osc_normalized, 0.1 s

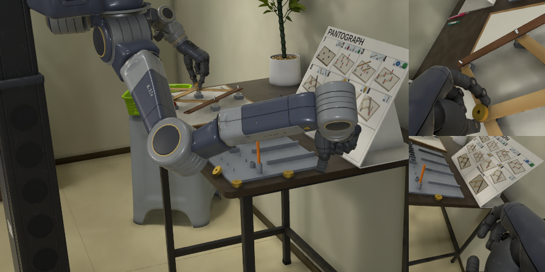R 360 -522 134, 6 30 -95, 70 67 26, 16, tips 18 25 107, 17 68 108, 6 43 74, -10 40 66, -22 39 60. L 537 428 68, 0 0 -100, -68 73 0, 2, tips 0 -35 125, 30 -60 126, 6 -44 69, -10 -41 62, -22 -41 56. Base. Camera -366 -1539 629, 40 86 -33, 90 -44 -6

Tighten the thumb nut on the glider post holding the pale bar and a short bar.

[0.000, 0.000, 0.000, 0.000, 0.000, 0.000, 0.66, 0.000, 0.000, 0.000, 0.000, 0.000, 0.000, 0.000, 0.000, 0.000, 0.000, 0.000, 0.000, 0.000, 0.000, 0.000, 0.000, 0.000, 0.000, 0.000, 0.000, 0.000, 0.80, 0.029, 0.019, -0.001, -0.025, -0.022, -0.001, 0.000, 0.000, 0.000, 0.000, 0.000, 0.000, 0.000, 0.000, 0.000, 0.000, 0.000, 0.000]
